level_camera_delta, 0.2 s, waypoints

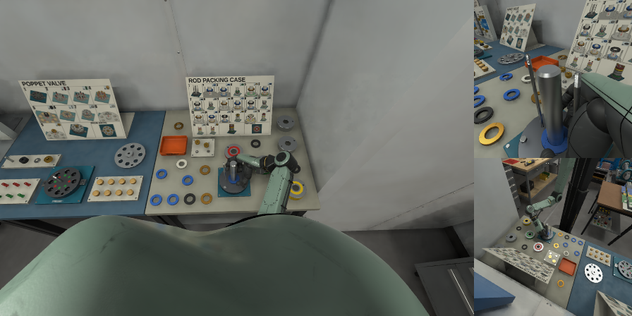R -20 820 417, -55 77 -32, -52 -2 86, 43, tips 14 15 140, 18 102 145, 8 53 90, -13 49 80. Base. Head 34 58. Camera 880, 0 85 53, 100 0 0

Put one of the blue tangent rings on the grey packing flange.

R500463500507500490501t505499502i501497499m500500500r500500500 B500500500 E499500
